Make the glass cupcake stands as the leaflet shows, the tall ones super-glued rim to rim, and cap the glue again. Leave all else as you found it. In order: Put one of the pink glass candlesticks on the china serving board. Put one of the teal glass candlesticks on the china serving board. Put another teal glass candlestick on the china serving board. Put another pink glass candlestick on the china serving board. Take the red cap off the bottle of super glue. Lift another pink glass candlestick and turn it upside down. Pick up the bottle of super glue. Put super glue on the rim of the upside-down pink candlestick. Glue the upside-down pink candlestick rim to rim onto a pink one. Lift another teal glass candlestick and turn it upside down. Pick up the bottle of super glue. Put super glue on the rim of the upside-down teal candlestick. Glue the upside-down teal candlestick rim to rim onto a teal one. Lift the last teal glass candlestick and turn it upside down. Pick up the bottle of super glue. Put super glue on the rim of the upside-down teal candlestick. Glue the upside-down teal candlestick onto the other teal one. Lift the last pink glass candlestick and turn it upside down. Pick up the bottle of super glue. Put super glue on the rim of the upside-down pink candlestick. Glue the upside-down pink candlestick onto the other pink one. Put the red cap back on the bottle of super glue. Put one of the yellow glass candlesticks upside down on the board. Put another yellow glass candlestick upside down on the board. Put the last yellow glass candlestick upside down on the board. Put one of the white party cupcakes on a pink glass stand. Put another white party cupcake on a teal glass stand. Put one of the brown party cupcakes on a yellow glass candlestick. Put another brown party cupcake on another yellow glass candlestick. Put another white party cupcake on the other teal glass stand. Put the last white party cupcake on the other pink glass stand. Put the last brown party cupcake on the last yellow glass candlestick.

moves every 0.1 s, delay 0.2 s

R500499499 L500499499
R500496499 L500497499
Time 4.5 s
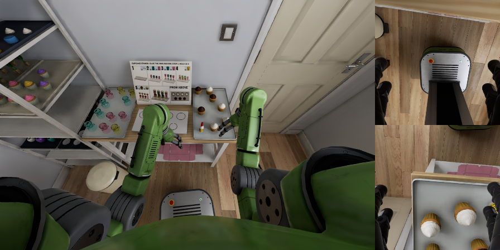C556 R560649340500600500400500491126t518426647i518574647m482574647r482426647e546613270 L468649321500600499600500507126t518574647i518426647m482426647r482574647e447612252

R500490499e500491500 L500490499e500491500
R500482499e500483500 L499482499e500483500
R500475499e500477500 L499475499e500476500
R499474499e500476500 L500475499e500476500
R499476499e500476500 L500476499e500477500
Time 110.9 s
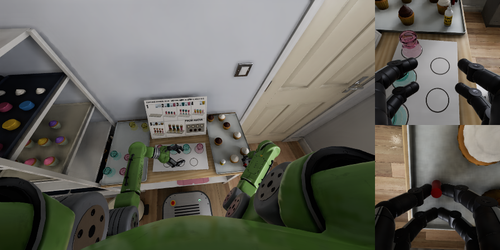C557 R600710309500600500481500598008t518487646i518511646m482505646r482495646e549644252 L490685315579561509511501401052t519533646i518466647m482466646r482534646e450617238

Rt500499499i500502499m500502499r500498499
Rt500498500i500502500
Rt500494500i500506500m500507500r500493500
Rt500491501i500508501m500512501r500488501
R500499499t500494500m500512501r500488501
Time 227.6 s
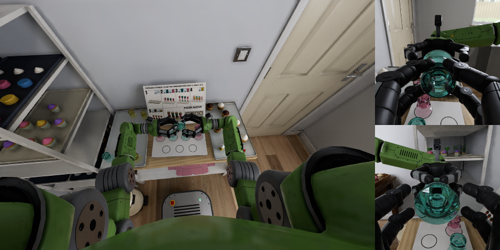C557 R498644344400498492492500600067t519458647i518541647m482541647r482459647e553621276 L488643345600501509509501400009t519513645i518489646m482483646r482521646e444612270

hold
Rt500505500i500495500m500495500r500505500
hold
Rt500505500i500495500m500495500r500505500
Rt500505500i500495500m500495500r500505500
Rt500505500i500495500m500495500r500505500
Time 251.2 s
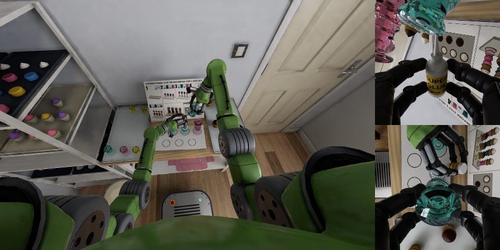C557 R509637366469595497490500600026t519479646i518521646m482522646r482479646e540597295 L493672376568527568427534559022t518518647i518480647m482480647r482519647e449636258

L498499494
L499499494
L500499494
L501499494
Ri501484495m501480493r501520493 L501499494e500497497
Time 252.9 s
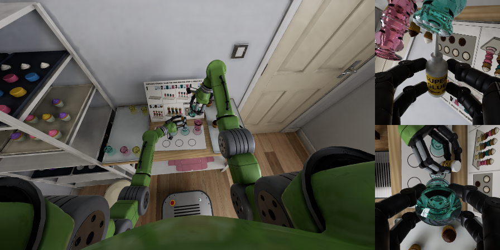C557 R510638367469595497490500599026t519479646i518521646m482522646r482479646e541597295 L493670373568527569427534559022t518518647i518480647m482480647r482519647e450637254

Ri501484495m501480493r501520493 L499493486493501493500
Ri501484495m501480493r501520493 L498494481490501491500
Ri501484495m501480493r501520493 L497494477487501489500
Ri501484495m501480493r501520493 L498495476486501488500
Ri501484495m501480493r501520493 L501496477486501488500
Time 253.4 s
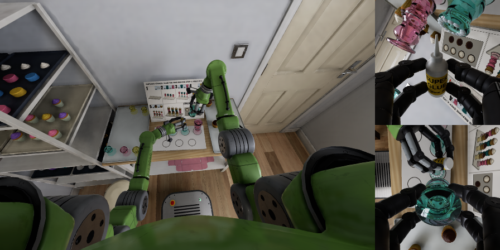C557 R510638367469595497490500599026t519479646i518521646m482522646r482479646e541597295 L492667365572528564433551553022t518518647i518480647m482480647r482519647e450636249

Ri501484495m501480493r501520493 L506497481486500488500
Ri501484495m501480493r501520493 L512499484485500488500
Ri501484495m501480493r501520493 L518499487484500489500
Ri501484495m501480493r501520493 L521500490484500490500
Ri501484495m501480493r501520493 L522500491484500490500
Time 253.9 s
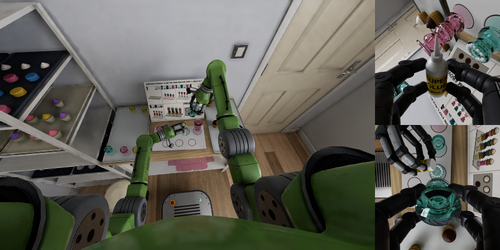C557 R510638367469595497490500599026t519479646i518521646m482522646r482479646e541597296 L497666356578528556446577535022t518518647i518480647m482480647r482519647e450635245

Ri501484495m501480493r501520493 L522501490484499490500
Ri501484495m501480493r501520493 L522501490484499490500
Ri501484495m501480493r501520493 L522501491484499490500
Ri501484495m501480493r501520493 L522501491484500490500
Ri501484495m501480493r501520493 L523500492485500490500
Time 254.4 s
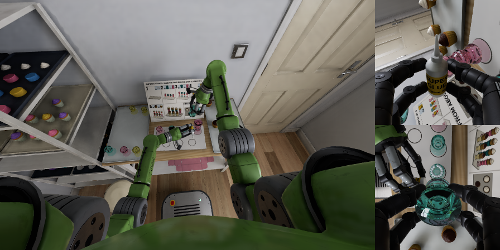C557 R510638367469595497490500599026t519479646i518521646m482522646r482479646e541597295 L509667351582530549462592509022t518518647i518480647m482480647r482519647e450633245

Ri501484495m501480493r501520493 L523501492484499491500
Ri501484495m501480492r501520492 L522501493484499491500
R499500498500500499500i501484495m501479492r501520492 L521502493484499491500i500506498m500507498r500492497
R497502498500500498500i501484495m501480493r501520493 L521502495484498492500
R494506498501500497500i502484495m501480493r501520492 L521503496483498493500
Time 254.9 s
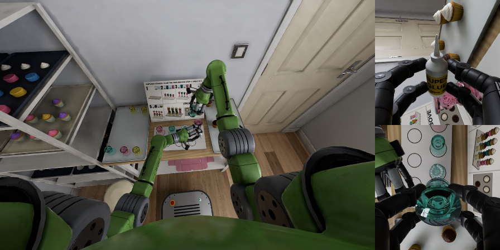C557 R510638367469595497490500600026t519479646i518521646m482522646r482479646e541597295 L521667348586528542478596480022t518518647i518480647m482480647r482519647e451633248

R492508498501500496500i502485495m501480493r501520492 L521504496482498493500
R490511498501500494500i502484495m501480493r501520492 L520504497483498493500
R488513498501500493500i502484495m502480493r501520492 L520505496483499493500
R487513497501500493500i502484495m502480493r502520492e489510501 L520505497483499493500
R488513496501500493500i502484495m502480493r502520492 L520504497483498493500
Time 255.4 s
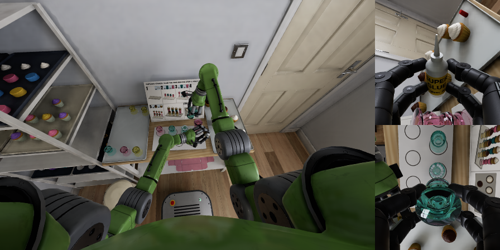C557 R506643366478597498490500599026t519479646i518521646m482522646r482479646e537600295 L532670346589529536491586450022t518518647i518480646m482480647r482519647e454632252

R488514496501500494500i502485495m502480493r502520492 L520504497483498493500
R488513496501500494500i502485495m502480493r502520492 L520504497483498493500
R489513496501500493500i502485495m502480493r502520492 L520505496482498494500
R488512498501500493500i502485495m502480493r502520493 L519504495482498494500
R488513498501500494500i502485495m502480493r502520493 L518506496483498494500
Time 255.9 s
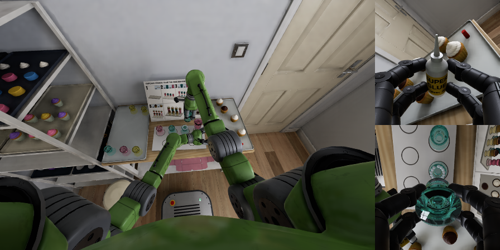C557 R499650364490599499490500600026t519479646i518521646m482522646r482479646e531603294 L542672344591528529504566425022t518518647i518480646m482480647r482519647e456630257

R489513498501500494500i502485495m502480493r502520492 L516509497483498494500
R491512498502500495500i502485495m502480493r502520492 L514512498483497494500
R493511498501500496500i502485495m502480493r502520492 L512514499483496494500
R497511498i502485495m502480493r502520493 L510515500482496495500
R499511499i502485495m502480493r502520493 L508516500482497495500
